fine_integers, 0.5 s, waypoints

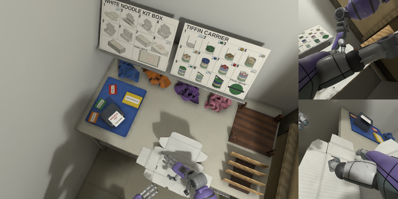R 489 -8 855, -1 1 -100, 25 97 0, 66, tips 67 68 92, 27 144 96, 4 154 102, -17 145 98. L 285 77 817, 57 -24 -79, -73 31 -61, 96, tips 122 -3 33, 27 -144 97, 4 -153 102, -18 -145 98. Base. Camera 276 47 2332, 33 20 -92, 50 -86 -1
48933,-754,85505,-4005,-31039,-65,6570,6705,6793,9172,2681,14371,9634,436,15354,10200,-1747,14513,9766,28461,7679,81721,-14760,22279,-7592,9600,12246,-263,3256,2663,-14371,9654,406,-15334,10184,-1753,-14460,9787,0,0,0

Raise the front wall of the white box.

50129,-779,86064,-1027,-31383,193,6530,6711,6779,9172,2736,14354,9671,453,15306,10248,-1748,14497,9693,28348,7491,81628,-14852,22163,-7682,9600,12210,-62,3197,2741,-14350,9667,406,-15328,10191,-1753,-14460,9787,-1,-3,3
